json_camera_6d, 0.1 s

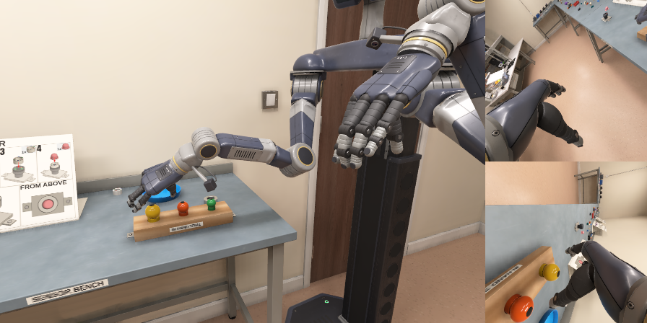R -255 112 787, -38 58 72, -77 23 -60, 96, tips 15 -12 123, 24 104 125, 6 106 125, -10 40 66, -22 39 60. L 191 -15 406, 2 96 29, 90 -14 41, 96, tips 15 12 123, 21 -106 124, 4 -106 125, -13 -107 122, -28 -104 102. Base. Camera 439, -2 -96 -29
{"right": {"position": [-0.255, 0.112, 0.787], "rotation": [0.516, 0.778, -0.358, -0.766, 0.232, -0.599], "gripper": 0.096, "thumb": [0.015, -0.012, 0.123], "index": [0.024, 0.104, 0.125], "middle": [0.006, 0.106, 0.125], "ring": [-0.010, 0.040, 0.066], "little": [-0.022, 0.039, 0.060]}, "left": {"position": [0.191, -0.015, 0.406], "rotation": [-0.435, -0.255, 0.864, 0.900, -0.143, 0.411], "gripper": 0.096, "thumb": [0.015, 0.012, 0.123], "index": [0.021, -0.106, 0.124], "middle": [0.004, -0.106, 0.125], "ring": [-0.013, -0.107, 0.122], "little": [-0.028, -0.104, 0.102]}, "base": [0.000, 0.000, 0.000]}

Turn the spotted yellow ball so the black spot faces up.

{"right": {"position": [-0.251, 0.088, 0.784], "rotation": [0.540, 0.728, -0.423, -0.773, 0.229, -0.592], "gripper": 0.096, "thumb": [0.015, -0.012, 0.123], "index": [0.024, 0.106, 0.125], "middle": [0.006, 0.106, 0.125], "ring": [-0.010, 0.040, 0.066], "little": [-0.021, 0.039, 0.060]}, "left": {"position": [0.191, -0.016, 0.406], "rotation": [-0.435, -0.254, 0.864, 0.900, -0.143, 0.411], "gripper": 0.096, "thumb": [0.015, 0.012, 0.123], "index": [0.021, -0.106, 0.124], "middle": [0.004, -0.106, 0.125], "ring": [-0.013, -0.107, 0.122], "little": [-0.028, -0.104, 0.102]}, "base": [0.000, 0.000, 0.000]}
